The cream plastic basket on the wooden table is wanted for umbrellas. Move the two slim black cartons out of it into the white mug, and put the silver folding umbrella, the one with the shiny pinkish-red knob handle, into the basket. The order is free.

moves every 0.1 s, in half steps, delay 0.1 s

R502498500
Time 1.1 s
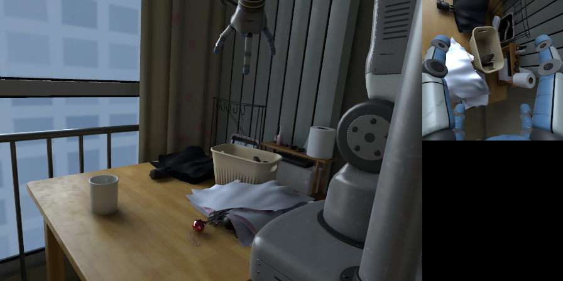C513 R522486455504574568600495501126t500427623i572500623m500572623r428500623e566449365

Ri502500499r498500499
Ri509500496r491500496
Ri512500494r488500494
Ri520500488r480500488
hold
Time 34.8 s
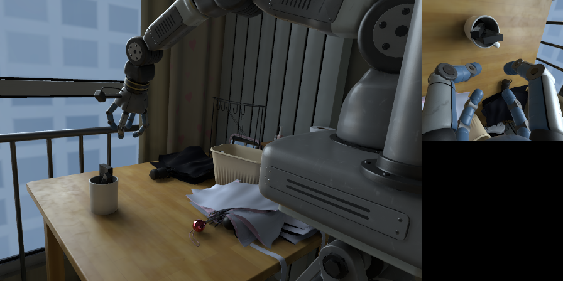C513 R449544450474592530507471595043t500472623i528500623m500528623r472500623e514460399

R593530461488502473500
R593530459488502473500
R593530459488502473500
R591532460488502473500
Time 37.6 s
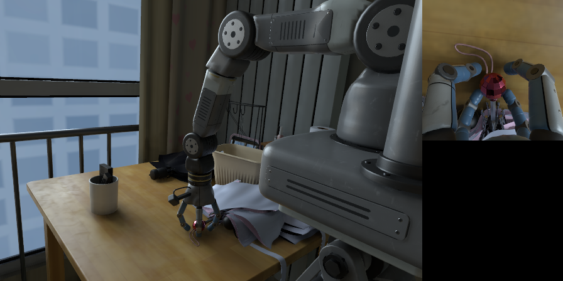C513 R501601431505600502497498600044t500472623i528500623m500529623r472500623e519481410

R502498498
hold
Rt500504500i496500500m500495500r505500500
R502500500
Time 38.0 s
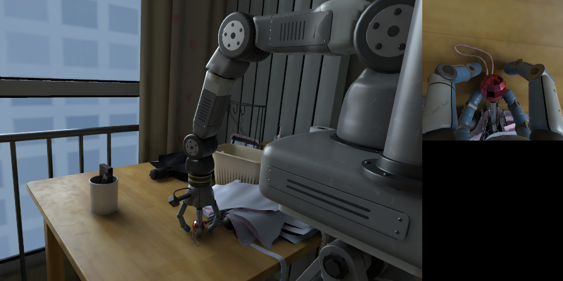C513 R501602431505600502497498600043t500472623i528500623m500528623r472500623e519482410

Rt500504500i496500500
R502500500t500504500i496500500m500495500r505500500
Rt500504500i496500500m500495500r505500500
Rt500504500i496500500m500495500r505500500
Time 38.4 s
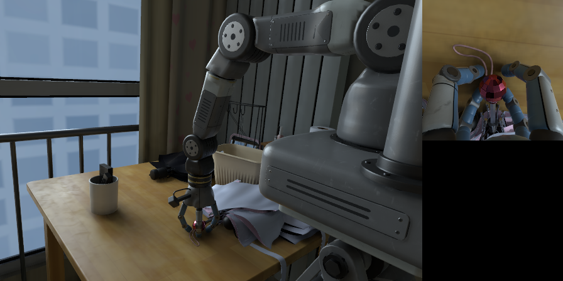C513 R501602431505600502497498600033t500477623i524500623m500523623r477500623e519482410

R502496498t500504500i496500500m500495500r505500500
R502490498t500504500i496500500m500495500r505500500
R502482498t500504500i496500500m500495500r505500500
R502468500t500500499i499500500m500498499r502500499
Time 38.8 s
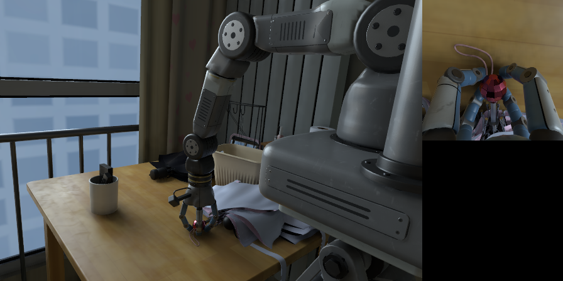C513 R501601431505600502497498600024t500481623i520500623m500519624r482500624e519482410

R502456500t500503498i494500497m500493496r506500496
R502444500t500506497i490500495m500488494r511500494
R502434500m500490495r510500496
R505422503
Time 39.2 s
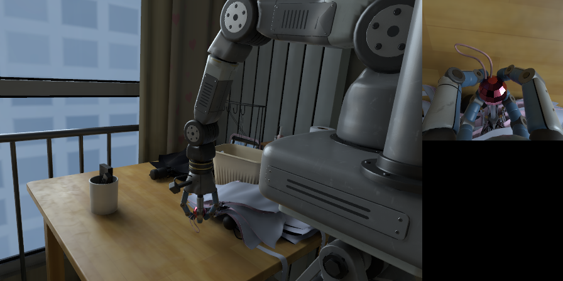C513 R501592431504600502497498600015t500485621i515500621m500513621r487500621e519474410

R509414506t500502499m500496498
R511408506t500502500r503500499
R509406506i498500500
R508406508m500497500r503500499
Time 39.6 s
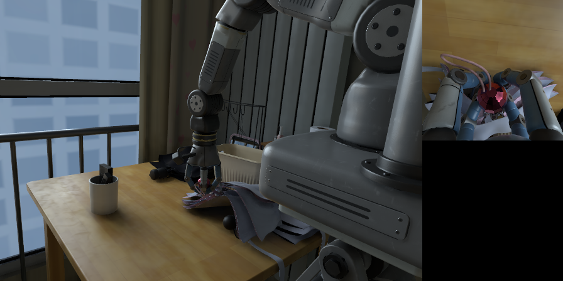C513 R502573432504600502497498600008t500488620i510500619m500509619r491500620e523458408

R510406510500500500500t500501500i498500500
R512406511t500502500i498500500m500497500r504500499
R512404513502498502500i498500500m500496499
R511402517t500502499r504500498
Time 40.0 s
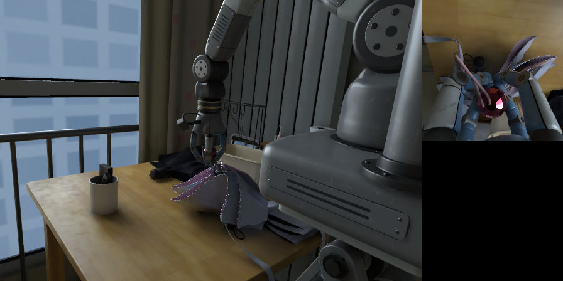C513 R504554435504600503497497600006t500489621i509500619m500508620r492500620e529443404

R512402519502496502500t500502499i497500499m500495498r505500498
R512404521501496504500
R512402519501498504500
R512402519502498502500t500501500
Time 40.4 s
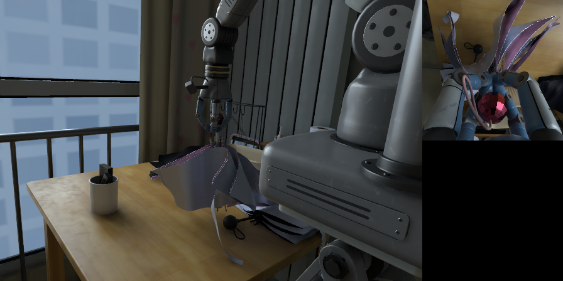C513 R506533439500600504494496600004t500491620i508500619m500508621r492500621e538432398

R514402521503496503500
R515406526503496505500
R519412533501498504500m500494497
R527422547502496502500t500502499r506500497
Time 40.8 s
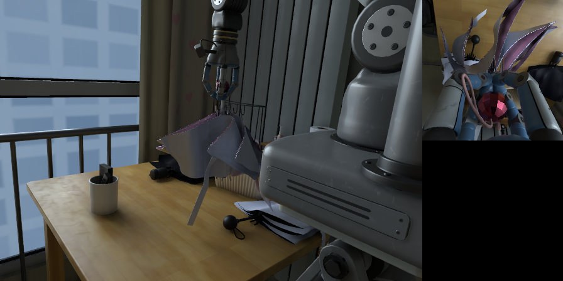C513 R508513444497600505492495600004t500491620i508500619m500509621r492500621e545425392

R532436558503496503500
R538454568503498505500
R543470575503498505500
R544486577
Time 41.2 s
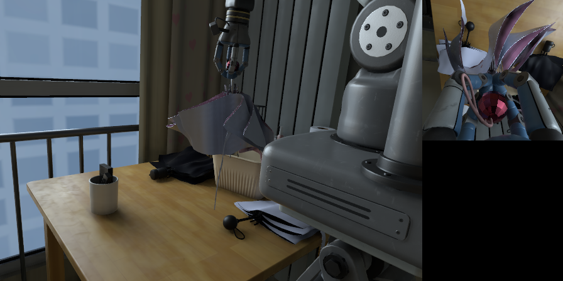C513 R515501457493600506490493599004t500491620i508500619m500508621r492500621e549425395

R543496577502498502500
R543502575503496503500
R543502575
R543502573503498503500
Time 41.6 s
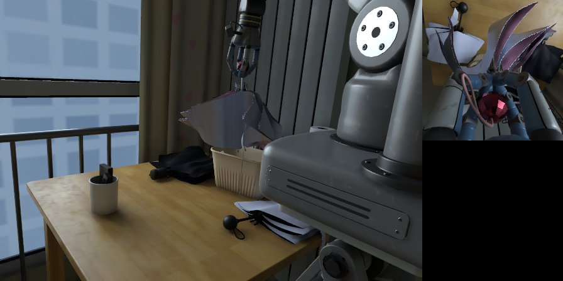C513 R523501474491599507488492599004t500491620i508500619m500509621r492500620e551431406

R540504570
R534502559503498503500
R527500545
R520498531
